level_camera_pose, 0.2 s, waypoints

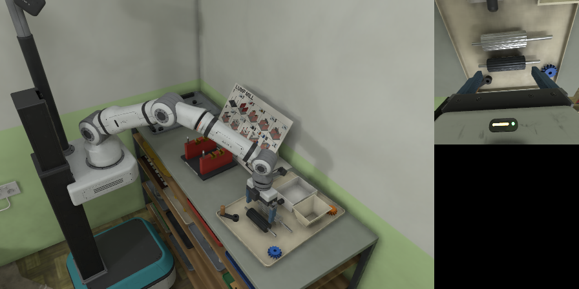R 155 933 855, 0 100 0, 59 0 -81, 110. Base. Camera 1018, 0 60 80, 100 0 0
R539733464500600500559500419110 B500500500

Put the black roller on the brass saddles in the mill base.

R539741464500600500559500419110
